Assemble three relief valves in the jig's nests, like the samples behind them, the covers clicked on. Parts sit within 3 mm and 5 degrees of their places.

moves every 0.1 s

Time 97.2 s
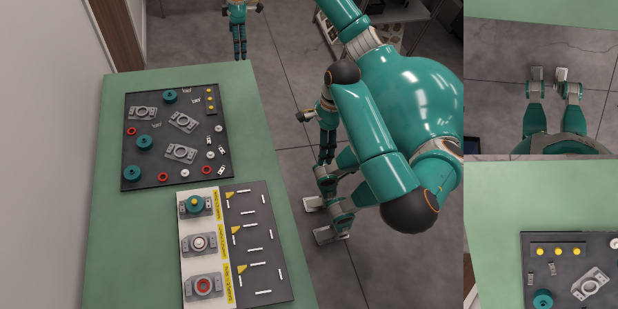C558 R504668466499600500519500402126t500425646i512574647m488574647e562628510 L560676373499600500481500598126t500575645i512426647m488426647e582632301

hold
R501496500 L500497500e497502501
R501488500500500501500e497500502 L501489500500500501500e493503501
R501479500e495497503 L501481500e493499502
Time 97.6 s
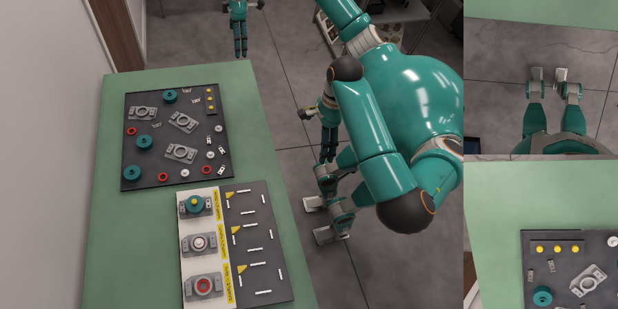C558 R504664466498600499519500402126t500425646i512574647m488574647e562628510 L561672373498600500481499598126t500575645i512426647m488426647e580632302

R501474502500500501500e497489501 L501475500500500501500e495492504
R502469501500500501500e499484498 L502471501499500501500e498487506
R502474500e500484497 L501475500e500486505
R501479500e501484497 L501479500e503487503
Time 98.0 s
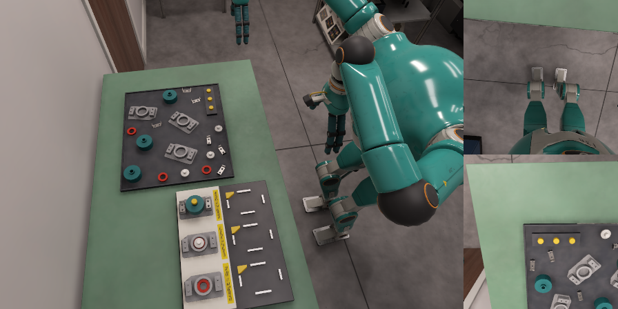C558 R505652466497600499519500402126t500425646i512574647m488574647e561622510 L561660373497600500481500598126t500575645i512426647m488426647e579628303

R500480500e502482497 L500480500e505485503
R500481500e503482496 L500481500e507485503
R499485499e503484494 L499484500e508487503
R497494499500500499500e502489493 L498492499500500499500e508493503
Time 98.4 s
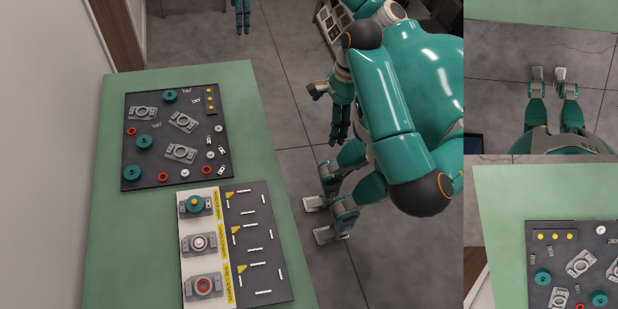C558 R505644466498600499519500402126t500425646i512574647m488574647e562614507 L561652373497600500481500598126t500575645i512426647m488426647e582621305

R495504499500500498500e498498494 L497501499501500498500e504502502
R496506500e497503497 L497504500e500505501
L498504500500500499500
R501496500
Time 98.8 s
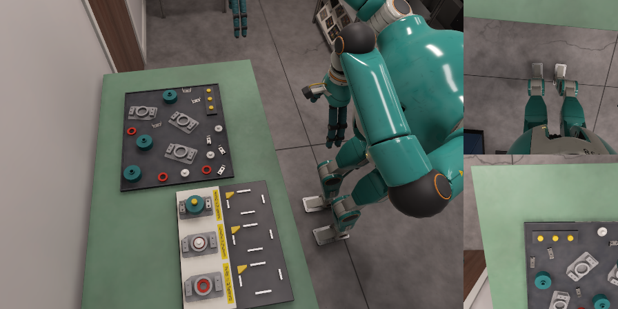C558 R503646466500600500519500402126t500425646i512574647m488574647e561615506 L560653373500600501482499598126t500575645i512426647m488426647e583622306

hold
hold
B501499505
B503498514
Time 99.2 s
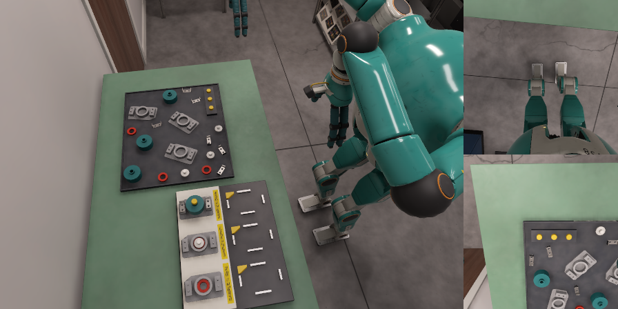C558 R503646464499600499520500402126t500425646i512574647m488574647e561614506 L560653372499600500480499598126t500575645i512426647m488426647e583622305

B505497525
B508496535
B510494544
B512493553
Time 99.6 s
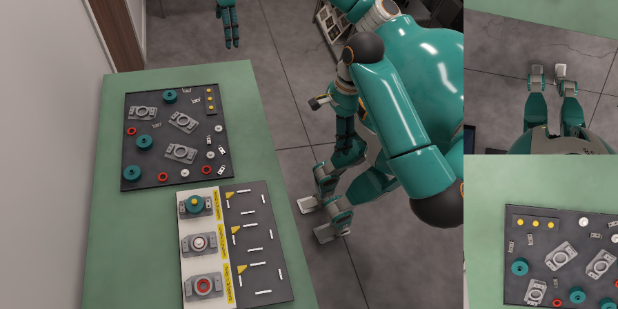C558 R493646449499600499532500405126t500425646i512574647m488574647e548614498 L561653364499600500469499595126t500575645i512426647m488426647e591622301

B514493561
B515492567
B516491571
B517491575
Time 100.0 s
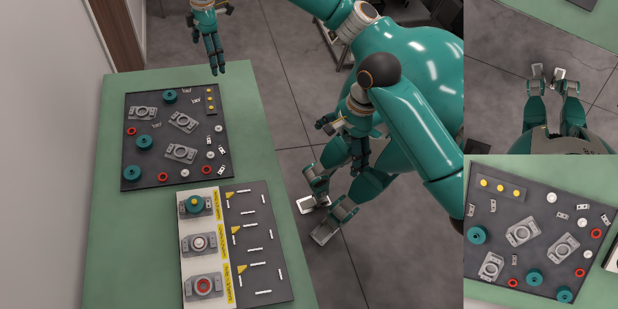C558 R481646418500600499551500414126t500425646i512574647m488574647e525614478 L565653349499600500450499587126t500575645i512426647m488426647e607622294

B517491578
B517491578
B518491577
B517491575
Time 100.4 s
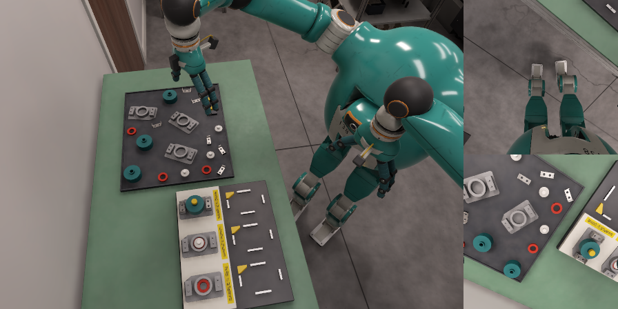C558 R475646381500600499570500429126t500425646i512574647m488574647e504614450 L573653334499600500431499572126t500575645i512426647m488426647e627622290

B516491570
B515492565
B513493559
B511494552
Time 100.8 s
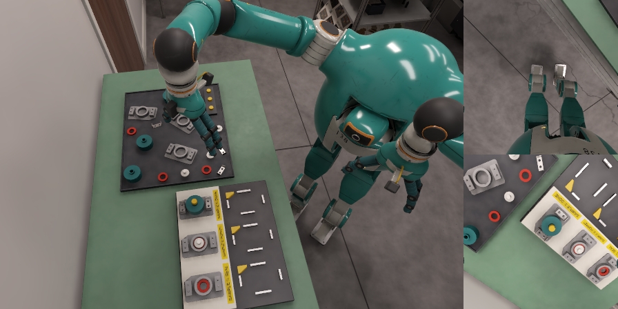C558 R477646350500600499582500443126t500425646i512574647m488574647e491614422 L582653323499600500418499557126t500575645i512426647m488426647e644622291

B509495543
B507495534
B505497523
B503498512
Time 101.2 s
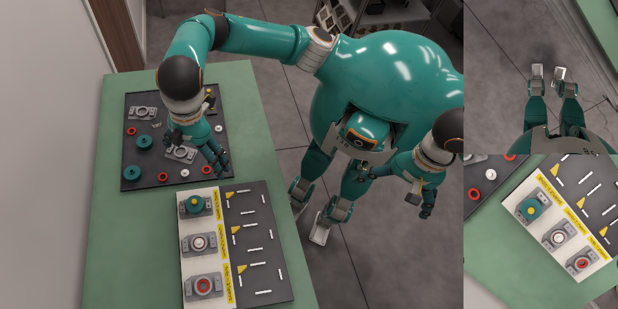C558 R480646336500600499587500451126t500425646i512574647m488574647e487614406 L587653319499600500413499549126t500575645i512426647m488426647e653622293

hold
hold
hold
R500500500
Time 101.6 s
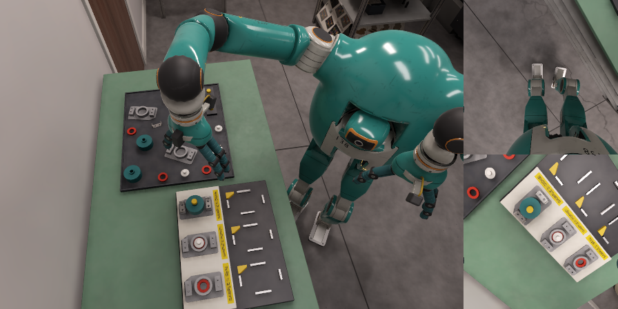C558 R480645336500600499587500451126t500425646i512574647m488574647e487614406 L588653319499600500413499549126t500575645i512426647m488426647e654622293

hold
hold
hold
R491504507500503500500t500503500i500497500m500497500e498500508
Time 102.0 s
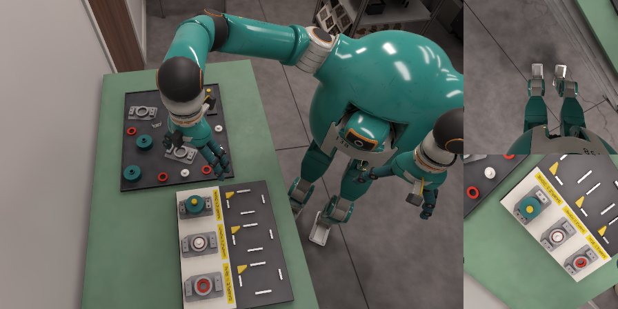C558 R480646336500600499587500451126t500425646i512574647m488574647e487614406 L588653319499600500413499549126t500575645i512426647m488426647e654622293

R481508514500506500500t500512500i500489500m500489500e497497516
R472514522500509500500i500488500m500488500
R466519527500511500500t500510499i500489499m500489499
R463521530500512500500t500507499i500490499m500490499
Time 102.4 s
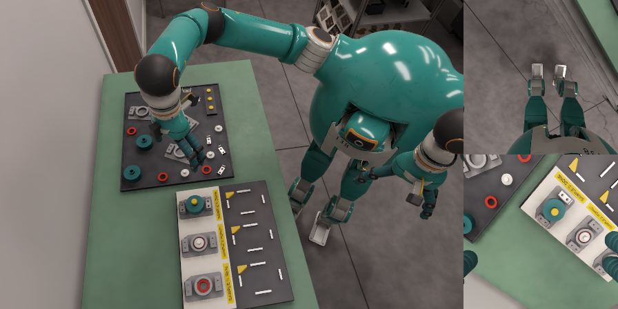C558 R466653346500600499579500439104t500438646i512560647m488560647e484615415 L588653319499600500413499549126t500575645i512426647m488426647e654622293

R464521531500512500500t500506500i500489500m500489500
R466523533500513500500t500506500i500488500m500488500
R467524534500513500500t500506500i500487500m500487500
R468524536500513500500t500507500i500488500m500488500
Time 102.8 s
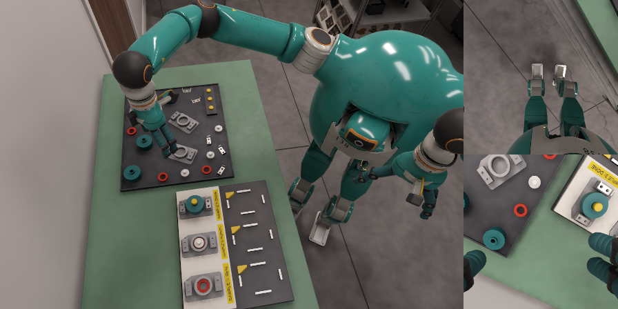C558 R451663361500600499566499425083t500446645i512545646m488545646e481620426 L588653319499600500413499549126t500575645i512426647m488426647e654622293

R469524536500513500500t500508500i500490500m500490500
R470524536500512500500t500509500i500495500m500495500
R472524537501512500500t500509500i500496500m500496500
R474524539501513501500t500509500
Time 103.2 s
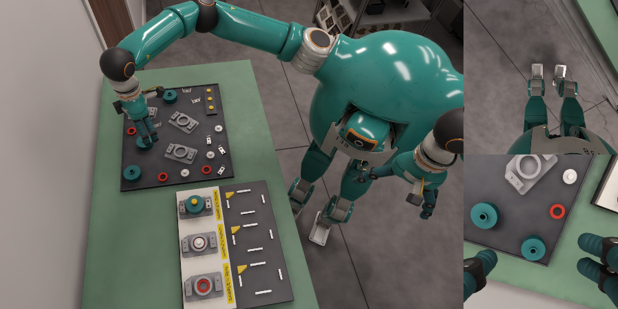C558 R438674377500600500550500413066t500456646i512538647m488538647e481624437 L588653319499600500413499549126t500575645i512426647m488426647e654622293

R475524539500513501500t500501500i500496500m500496500
R476525540500512500500t500513498i500487498m500487498
R478526541500512500500t500503500i500498500m500498500
R479526541500513500500t500515498i500492499m500492499
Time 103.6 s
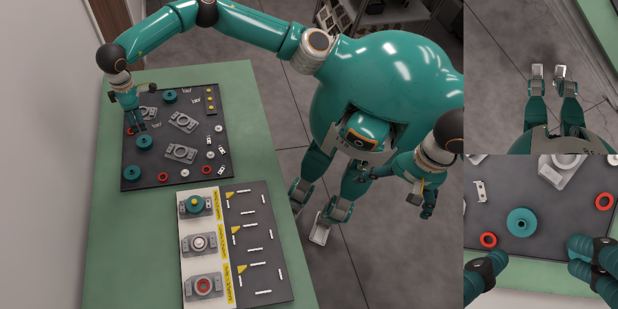C558 R427685395500600500532500405050t500464645i512531646m488531646e482626446 L588653319499600500413499549126t500575645i512426647m488426647e654622293

R480525542500513500500t500498501i500507501m500507501
R482525542500512500500
R484526542500512500500
R485527543500513500500i500503500m500503500
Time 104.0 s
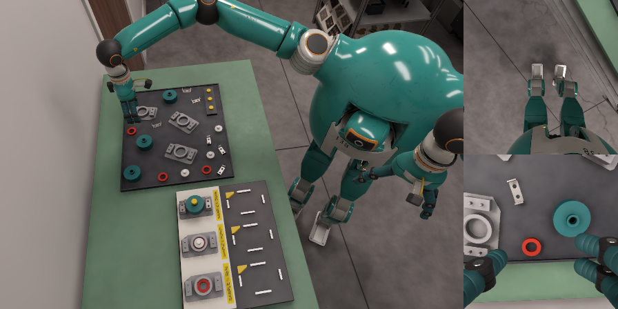C558 R419697414500600500513500401057t500463646i512536647m488536647e483628451 L588653319499600500413499549126t500575645i512426647m488426647e654622293

R487528543500513500500
R489527540500512501500
R491525535500511501500
R493521526500509500500
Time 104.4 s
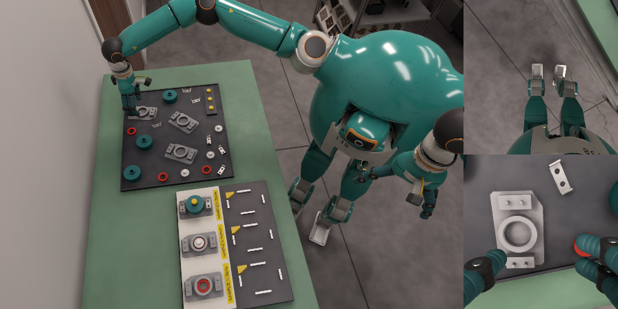C558 R415708431500600500495500400057t500462646i512537647m488537647e483630454 L588653319499600500413499549126t500575645i512426647m488426647e654622293

R496516517500507500500
R498509508
hold
hold
hold
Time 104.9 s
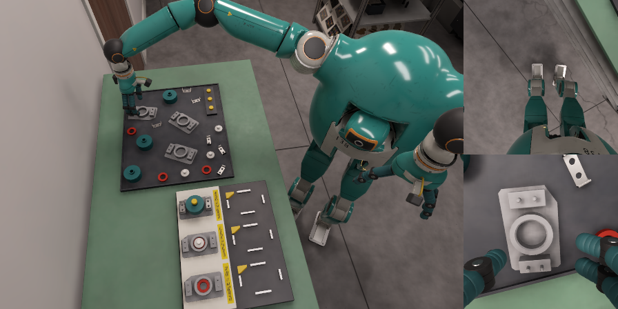C558 R414712434500600500491500400058t500462646i512537647m488537647e483632454 L588653319499600500413499549126t500575645i512426647m488426647e654622293

R502503505500498500500
R504508509501495500500
R504519507
R501527502
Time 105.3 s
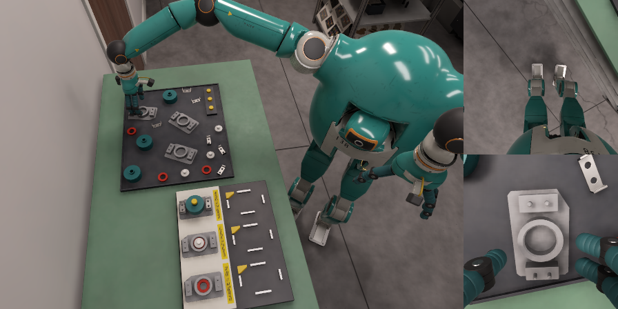C558 R415716437500600501495501400058t500462646i512537647m488537647e483632455 L588653319499600500413499549126t500575645i512426647m488426647e654622293

R500521499
R500510500
hold
hold
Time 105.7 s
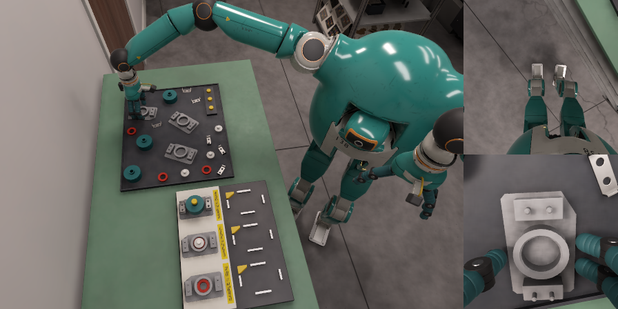C558 R415722437500600501495501400058t500462646i512537647m488537647e482634454 L588653319499600500413499549126t500575645i512426647m488426647e654622293

hold
hold
Rt500509500i500492500m500492500
R500500500t500512500i500488500m500488500
Rt500512500i500488500m500488500
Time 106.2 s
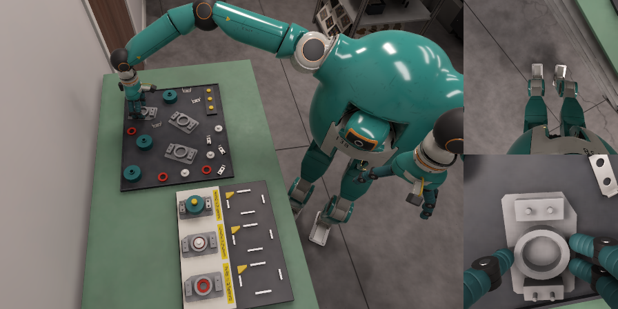C558 R415722437500600501495501400042t500470646i512530647m488530647e482634454 L588653319499600500413499549126t500575645i512426647m488426647e654622293

Rt500503499i500498500m500498500
Rt500507498i500496499m500496499
Rt500512496i500493498m500492498
R500499500t500513496i500491497m500490497
R500495500t500514496i500489497m500489497
R500490500
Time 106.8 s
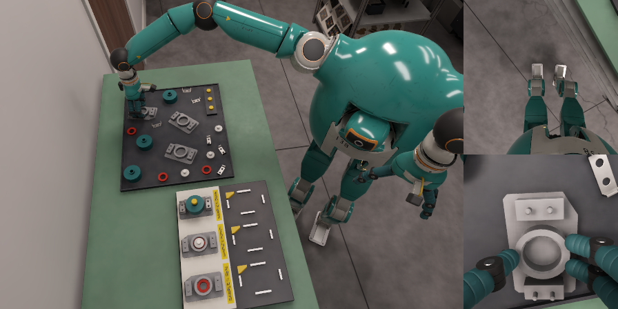C558 R415721437500600501495501400032t500477644i512526646m488526646e482634454 L588653319499600500413499549126t500575645i512426647m488426647e654622293

R500487500t500508498i500493499m500493499
R499484500t500506500i500494500m500494500
R500484500t500492504i500504503m500504503
R500491500i500505502
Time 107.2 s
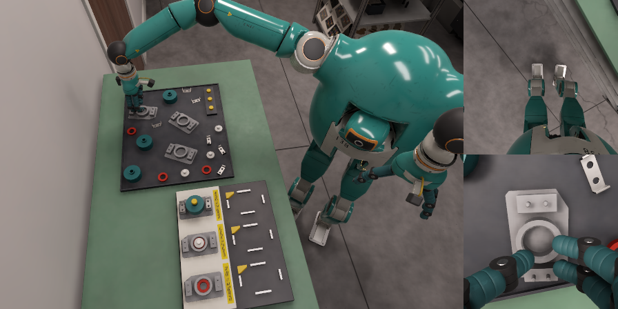C558 R415714437500600501495501400016t500485643i512518645m488518645e483631455 L588653319499600500413499549126t500575645i512426647m488426647e654622293

R500497500
R500500500m500502500
Rt500498500
Rt500494500i500505500m500505500
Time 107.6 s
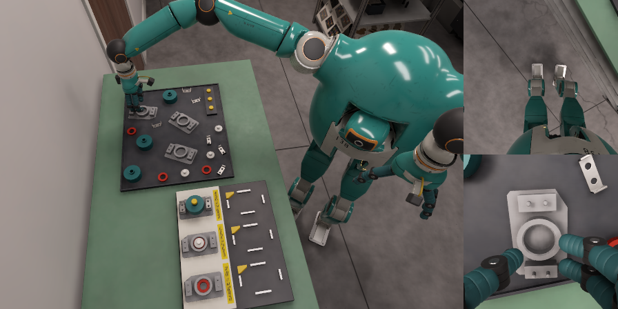C558 R415714437500600501495501400030t500476646i512523646m488523647e484631456 L588653319499600500413499549126t500575645i512426647m488426647e654622293

R500501501t500486500i500513500m500513500
R500502502499499500500t500487500i500513500m500514500
Rm500510500
hold
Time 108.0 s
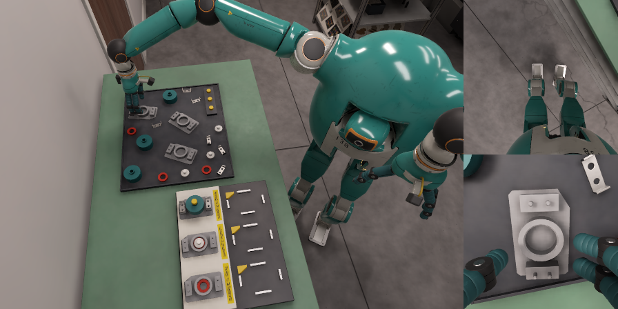C558 R415714437500600500496500400055t500463646i512536646m488536647e484631456 L588653319499600500413499549126t500575645i512426647m488426647e654622293

R501500500
Rt500499500
hold
R500503500
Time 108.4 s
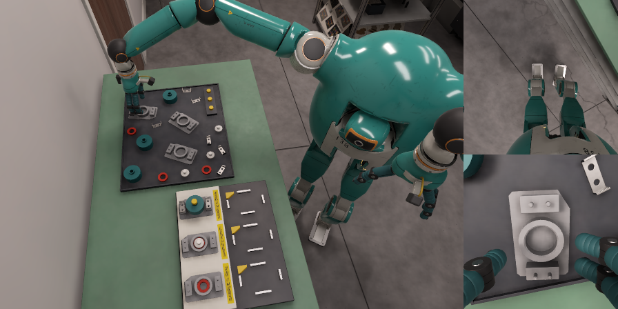C558 R415714438500600500496500400057t500462646i512536646m488537647e484631456 L588653319499600500413499549126t500575645i512426647m488426647e654622293

R500509500500500499500
R500514500
R499516501
R499514500
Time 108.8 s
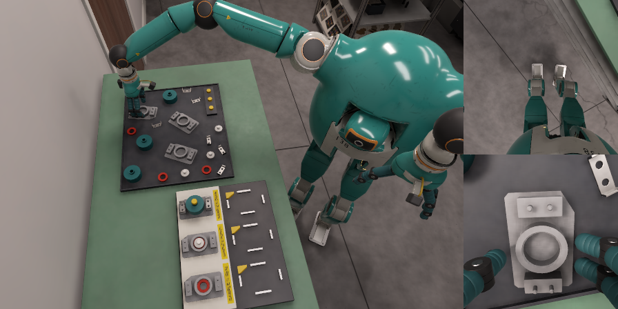C558 R415720438501600500496500400057t500462646i512536646m488537647e483634454 L588653319499600500413499549126t500575645i512426647m488426647e654622293

R500509500
R500505500
hold
hold
Rt500502500i500498500m500498500
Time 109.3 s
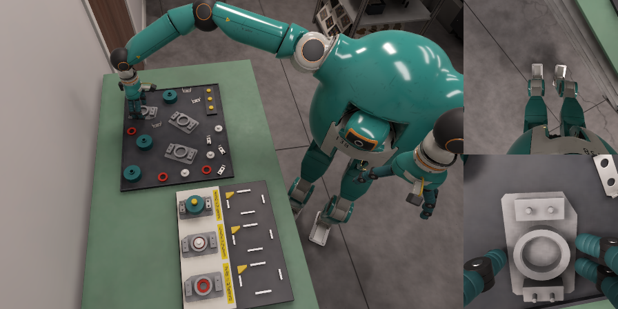C558 R415722438501600500496500400057t500462646i512536646m488537647e482635454 L588653319499600500413499549126t500575645i512426647m488426647e654622293

Rt500510500i500490500m500490500
Rt500512500i500488500m500488500
Rt500508500i500492500m500492500
Rt500504499i500498500m500497499
Rt500508497i500495498m500495498
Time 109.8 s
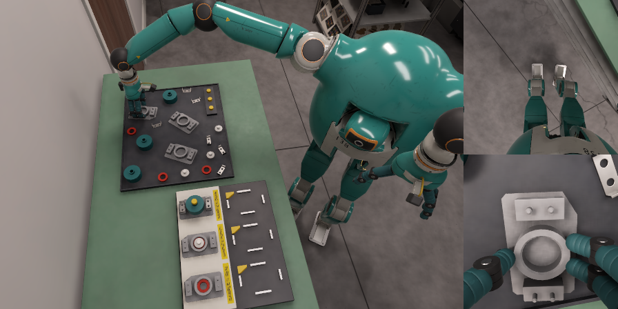C558 R415722438501600500496500400042t500470646i512529647m488529647e482635454 L588653319499600500413499549126t500575645i512426647m488426647e654622293

Rt500513495i500491497m500491497
R500497500
R500493500t500513497i500489498m500489498
R500489500
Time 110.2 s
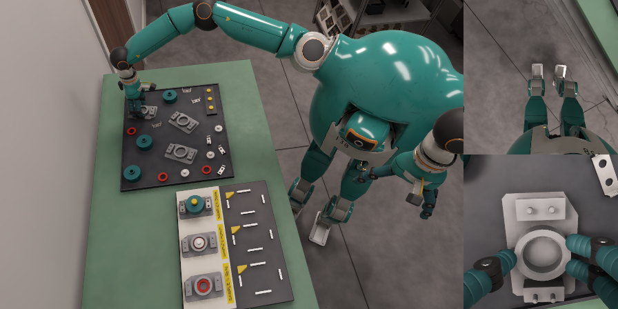C558 R415721438501600500496500400040t500471645i512529646m488528646e482634454 L588653319499600500413499549126t500575645i512426647m488426647e654622293

R500485500
R500483501i500490498m500490498
R501484500
R500489500
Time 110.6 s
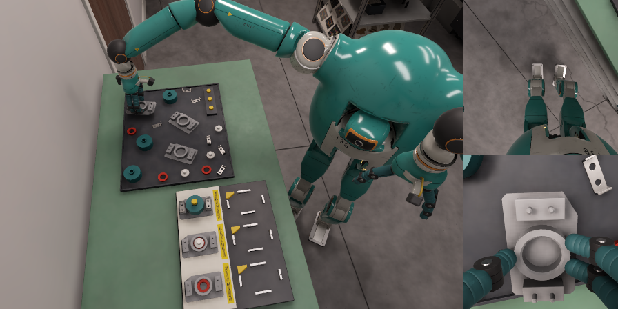C558 R415714438501600500496500400040t500471645i512528646m488528646e484631456 L588653319499600500413499549126t500575645i512426647m488426647e654622293

hold
R500500500
hold
hold
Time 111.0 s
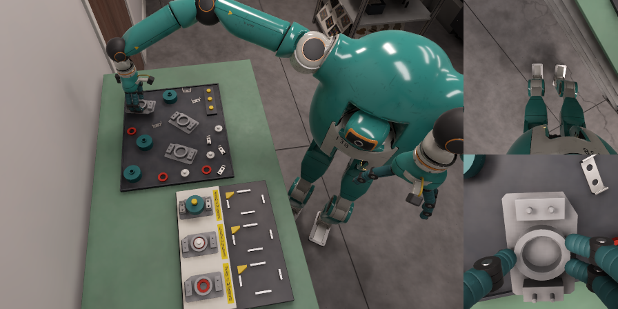C558 R415713438501600500496500400040t500471645i512528646m488528646e484631456 L588653319499600500413499549126t500575645i512426647m488426647e654622293

R502495495500496500500
R504488486500490500500
R508485475500482500500
R511487465500474500500
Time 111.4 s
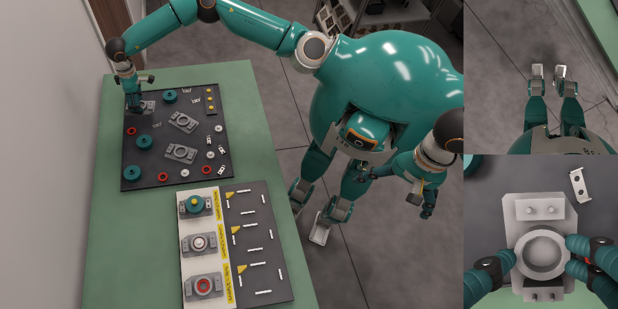C558 R417709432501600500511500401040t500471645i512528646m488528646e484629456 L588653319499600500413499549126t500575645i512426647m488426647e654622293

R514489459500469500500
R516491457500469500500
R519492457500469500500
R520493458500469500500
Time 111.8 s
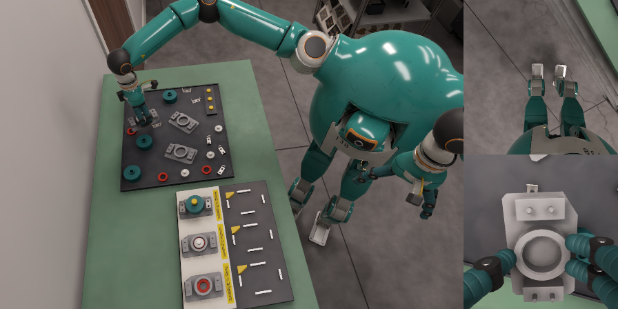C558 R424705413500600500555500417040t500471645i512528646m488528646e484628454 L588653319499600500413500549126t500575645i512426647m488426647e654622293

R522495458500469500500
R523496459500469500500
R525496461500469500500
R526496461499469500500
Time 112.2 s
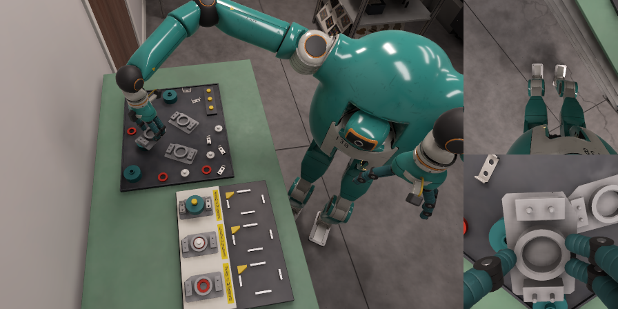C558 R435703395500600501588501452040t500471645i512528646m488528646e482629450 L588653319499600500413500549126t500575645i512426647m488426647e654622293

R528497462499469499500
R530499464500469499500e496499486
R532499465500468500500
R534498466500469500500
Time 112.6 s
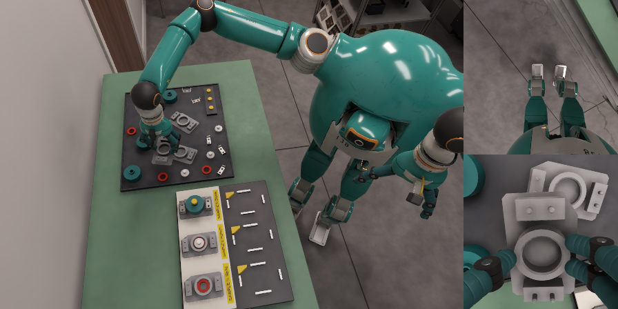C558 R448701378499600500600501499040t500471645i512528646m488528646e481629445 L588652319499600499413499549126t500575645i512426647m488426647e654621293

R536502469500469500500
R535500470499469500500
R537500472500469499500
R539501473500469499500
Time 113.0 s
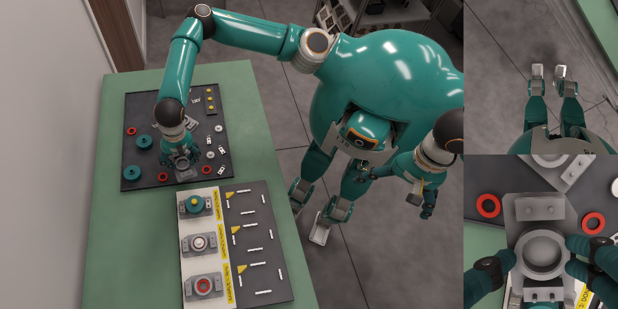C558 R465702365500600500589500546040t500471645i512528646m488528646e479631437 L588653319499600500413500549126t500575645i512426647m488426647e654621293

R540502475500469500500
R541502477500469500500e498501480
R542503479500469500500
R543504480500469500500
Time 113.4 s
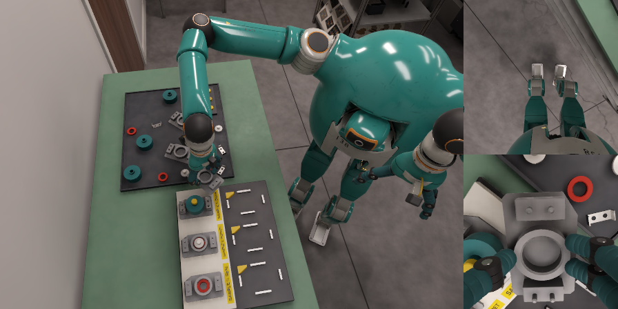C558 R483704355500600500557500582040t500471645i512528646m488528646e478632428 L588653319499600500413500549126t500575645i512426647m488426647e654622293

R543503482500469499500
R544506484500469499500
R541508486500469500500
R538508488500469500500
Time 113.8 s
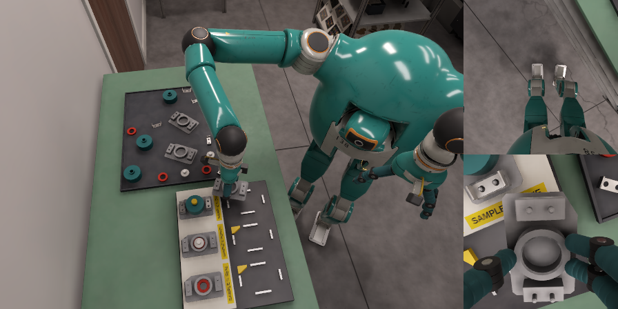C558 R503706348500600500513500599040t500471645i512528646m488528646e478635418 L588653319499600500413499549126t500575645i512426647m488426647e654622293

R531509491500475499500e502504480
R521510494500482499500
R512507497500490500500
hold
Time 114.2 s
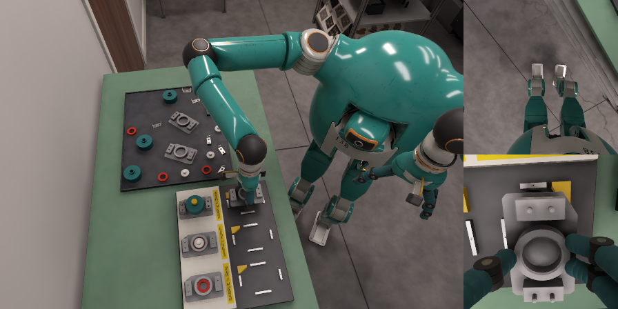C558 R513710345500600500483500599040t500471645i512528646m488528646e479637411 L588653319499600500413499549126t500575645i512426647m488426647e654622293

hold
R499500500500500500500
R500500500e499507502
R500500500e498517502
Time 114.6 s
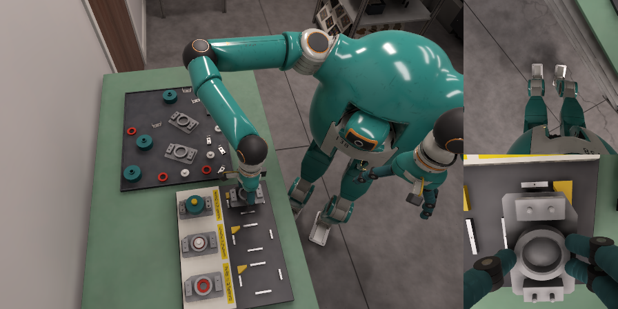C558 R513710345500600500483500599040t500471645i512528646m488528646e479639411 L588653319499600500413499549126t500575645i512426647m488426647e654622293

Re498524503
Re498527502
Re499526502
Re500528500
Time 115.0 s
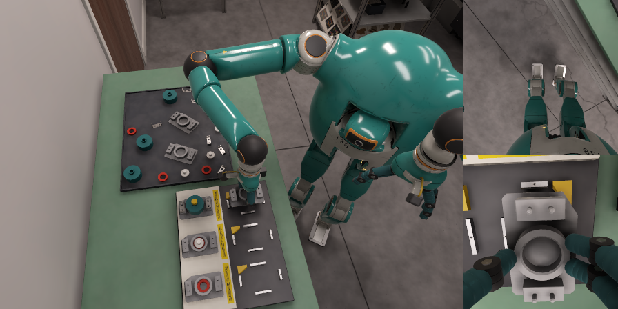C558 R513710345500600500483500599040t500471645i512528646m488528646e478650411 L588653319499600500413499549126t500575645i512426647m488426647e654622293

Re502528500
Re504530499
Re505530499
R500501501e506531497
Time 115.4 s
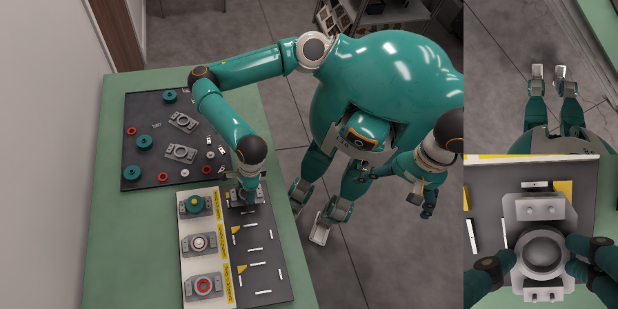C558 R513709345500600499483501599040t500471645i512528646m488528646e480663411 L588653319499600500413499549126t500575645i512426647m488426647e654622293

Re508532496
Re510532495
Re509523495
hold
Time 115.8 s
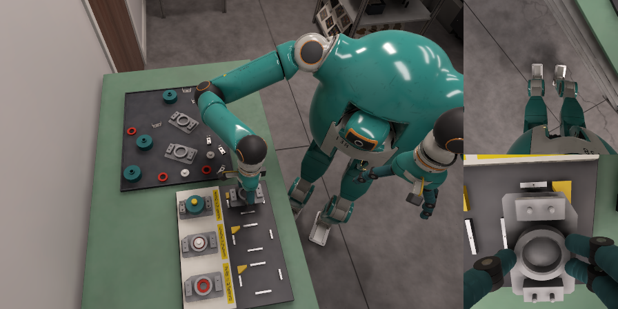C558 R513710345500600499483501599040t500471645i512528646m488528646e484676410 L588653319499600500413499549126t500575645i512426647m488426647e654622293

R500500500
hold
hold
R500504498
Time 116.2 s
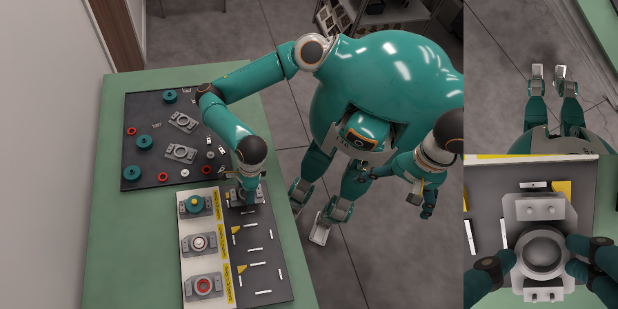C558 R513710345500600499483501599040t500471645i512528646m488528646e484676409 L588653319499600500413499549126t500575645i512426647m488426647e654622293

R500507497500499500500e499498499
R501509496e498495499
R500509496e498495499
R500512497500500500500e498494502
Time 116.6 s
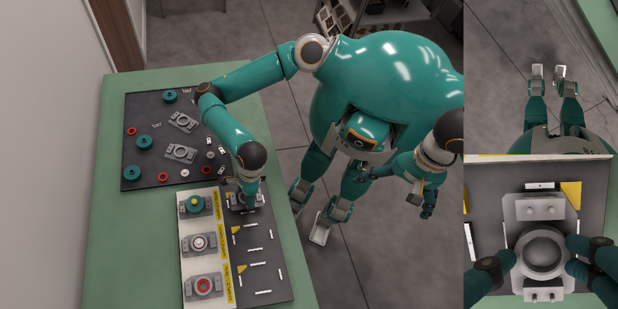C558 R513714343500600500482500598040t500471645i512528646m488528646e483675409 L588653319499600500413499549126t500575645i512426647m488426647e654622293

R500516499e498494504
R500512500e498494504
R500508501e497495502
R500505500e497494501
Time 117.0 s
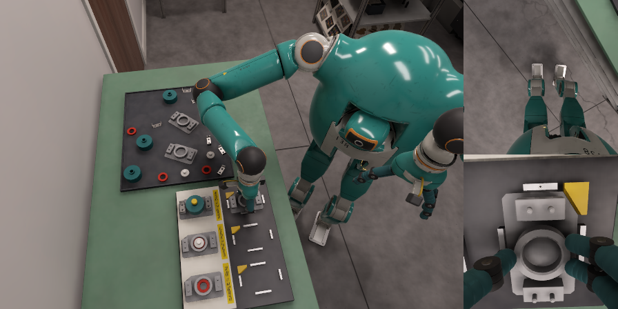C558 R513719343500600500482500598040t500471645i512528646m488528646e482672410 L588653319499600500413499549126t500575645i512426647m488426647e654622293

R500504500e498494501
hold
R500501500
hold
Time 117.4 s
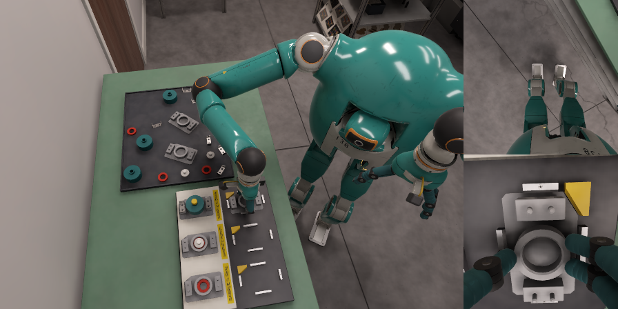C558 R513720343500600500482500598040t500471645i512528646m488528647e482671411 L588653319499600500413499549126t500575645i512426647m488426647e654622293

hold
R500500500t500510497i500492498m500493498
R500501500t500503499i500497499m500497499
Rt500499500i500501500m500501500
Rt500498500i500502500m500502500
